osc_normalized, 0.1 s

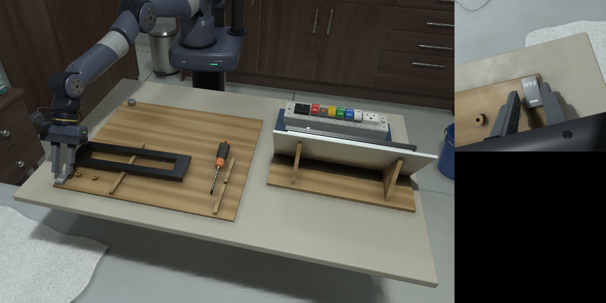R 843 -216 39, 56 -3 -83, -5 -100 0, 29. Base. Camera 1504 320 715, -76 -10 -64, -14 99 0

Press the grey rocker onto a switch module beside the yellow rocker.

[0.015, 0.004, -0.026, 0.000, 0.000, 0.000, 0.47, 0.000, 0.000, 0.000]
